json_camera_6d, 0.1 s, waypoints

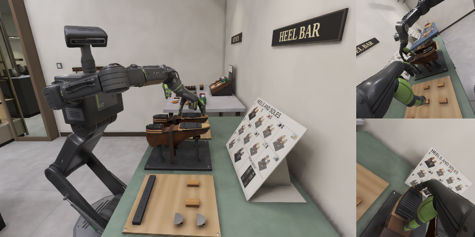R 67 -27 959, 6 94 35, 99 -3 -10, 96, tips 14 -12 123, 24 105 124, 6 107 125, -10 40 62, -22 40 56. L -67 -145 1225, 13 99 -1, -22 4 97, 67, tips 15 -6 124, 24 -88 126, 7 -87 126, -10 -41 66, -22 -39 59. Base. Camera 1285, -4 -95 -32
{"right": {"position": [0.067, -0.027, 0.959], "rotation": [0.082, -0.351, 0.933, 0.995, -0.027, -0.098], "gripper": 0.096, "thumb": [0.014, -0.012, 0.123], "index": [0.024, 0.105, 0.124], "middle": [0.006, 0.107, 0.125], "ring": [-0.010, 0.040, 0.062], "little": [-0.022, 0.040, 0.056]}, "left": {"position": [-0.067, -0.145, 1.225], "rotation": [-0.966, 0.122, -0.226, -0.223, 0.040, 0.974], "gripper": 0.067, "thumb": [0.015, -0.006, 0.124], "index": [0.024, -0.088, 0.126], "middle": [0.007, -0.087, 0.126], "ring": [-0.010, -0.041, 0.066], "little": [-0.022, -0.039, 0.059]}, "base": [0.000, 0.000, 0.000]}

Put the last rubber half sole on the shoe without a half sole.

{"right": {"position": [0.065, -0.034, 0.956], "rotation": [0.082, -0.349, 0.933, 0.995, -0.024, -0.097], "gripper": 0.096, "thumb": [0.015, -0.012, 0.123], "index": [0.024, 0.106, 0.124], "middle": [0.006, 0.109, 0.125], "ring": [-0.010, 0.041, 0.064], "little": [-0.021, 0.039, 0.059]}, "left": {"position": [-0.068, -0.146, 1.225], "rotation": [-0.969, 0.120, -0.217, -0.215, 0.028, 0.976], "gripper": 0.066, "thumb": [0.015, -0.007, 0.124], "index": [0.024, -0.088, 0.126], "middle": [0.007, -0.088, 0.126], "ring": [-0.010, -0.041, 0.066], "little": [-0.021, -0.040, 0.059]}, "base": [0.000, 0.000, 0.000]}
